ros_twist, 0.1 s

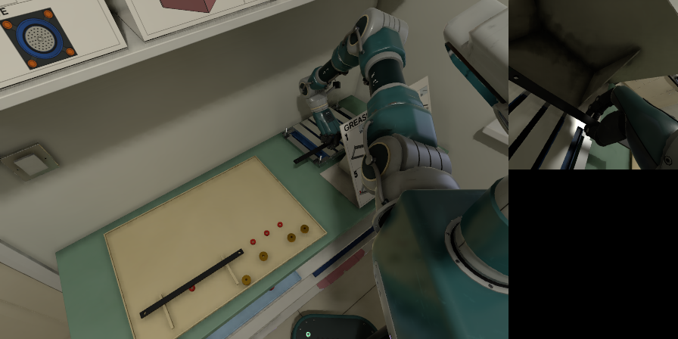R 64 -620 936, 2 1 -100, -59 81 0, 11, tips 15 33 124, 24 58 126, 6 59 125, -10 42 56, -22 42 51. Base. Camera 259 112 1649, 8 -65 -76, -100 -4 -7

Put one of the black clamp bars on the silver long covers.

twist: {linear: {x: -0.136, y: -0.086, z: -0.009}, angular: {x: 0.00, y: 0.00, z: 0.00}}
gripper: {position: 0.000}
thumb: {thumb_x: 0.014, thumb_y: 0.006, thumb_z: 0.000}
index: {index_x: 0.000, index_y: 0.000, index_z: 0.000}
middle: {middle_x: 0.000, middle_y: 0.000, middle_z: 0.000}
ring: {ring_x: 0.001, ring_y: 0.008, ring_z: -0.009}
little: {little_x: 0.000, little_y: 0.000, little_z: 0.000}
cmd_vel: {linear: {x: 0.000, y: 0.000}, angular: {z: 0.00}}
